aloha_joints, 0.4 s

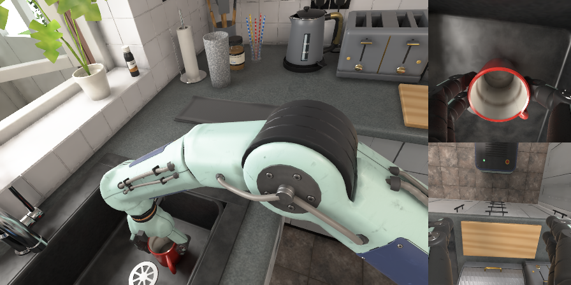R joints -45 41 -5 43 -67 140 -106, 528 65 1260, 0 0 -100, 0 100 0, 152, tips 0 -92 177, 15 90 178, -15 90 178. L joints 77 35 -15 71 -9 65 -9, 105 883 809, 0 0 -100, 17 -99 0, 69, tips 0 47 176, 15 -45 178, -15 -44 178. Torso joints 449. Camera -76 560 1449, 64 38 -67, 40 -91 -13
[1.343, 0.610, -0.259, 1.236, -0.149, 1.131, -0.162, 0.45, 0.000, 0.047, 0.176, 0.015, -0.045, 0.178, -0.015, -0.044, 0.178, -0.781, 0.715, -0.079, 0.752, -1.162, 2.443, -1.843, 1.00, 0.000, -0.092, 0.177, 0.015, 0.090, 0.178, -0.015, 0.090, 0.178, 0.449]

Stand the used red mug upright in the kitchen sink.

[1.345, 0.615, -0.258, 1.239, -0.145, 1.121, -0.160, 0.46, 0.000, 0.047, 0.176, 0.015, -0.046, 0.178, -0.015, -0.045, 0.178, -0.782, 0.717, -0.080, 0.750, -1.164, 2.446, -1.845, 1.00, 0.000, -0.092, 0.177, 0.015, 0.090, 0.178, -0.015, 0.090, 0.178, 0.449]
